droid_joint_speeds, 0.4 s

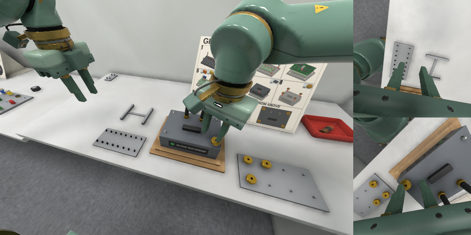R joints 137 16 -98 107 -94 100 -97, 449 -17 935, 0 0 -100, 45 89 0, 32. L joints 149 71 -103 114 164 -136 7, 449 352 992, 0 0 -100, 100 0 0, 32. Torso joints 151. Base. Camera 237 22 1183, 68 19 -70, 27 -96 0

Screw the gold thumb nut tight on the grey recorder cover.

[-0.02, -0.11, 0.01, -0.13, -0.02, 0.02, 0.58, 0.71, 0.00, 0.00, 0.00, 0.00, 0.00, 0.00, 0.00, 0.71, 0.000, 0.000, 0.000, 0.000]
